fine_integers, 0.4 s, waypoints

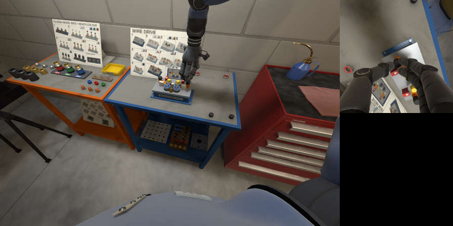R 718 -162 125, 0 0 -100, -67 75 0, 10, tips 0 -17 177, 15 15 178, -15 16 178. Base. Camera 132 -11 535, 63 -4 -77, -7 -100 0
71812,-16158,12464,11189,-29336,-33,985,0,-1689,17673,1517,1520,17804,-1517,1573,17817,0,0,0

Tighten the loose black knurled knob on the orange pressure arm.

71932,-16005,12350,21908,-22567,14,958,0,-1681,17620,1517,1516,17839,-1517,1563,17810,14,6,0
